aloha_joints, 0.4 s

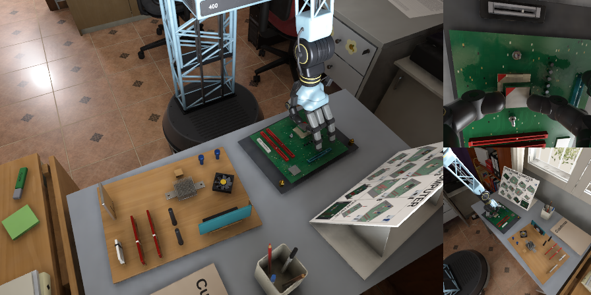R joints -4 43 -1 118 3 10 -6, 668 37 787, 17 1 -99, 98 11 17, 25, tips 0 -27 158, 30 94 176, 0 22 160, -30 95 176. Torso joints 505. Camera 1146 -508 1552, -55 27 -79, 45 89 -1
[-0.071, 0.748, -0.013, 2.060, 0.060, 0.166, -0.104, 0.17, 0.000, -0.027, 0.158, 0.030, 0.094, 0.176, 0.000, 0.022, 0.160, -0.030, 0.095, 0.176, 0.505]

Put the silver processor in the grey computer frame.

[-0.069, 0.774, -0.011, 2.054, 0.060, 0.145, -0.105, 0.07, 0.000, -0.023, 0.156, 0.030, 0.094, 0.176, 0.000, 0.017, 0.157, -0.030, 0.095, 0.176, 0.505]
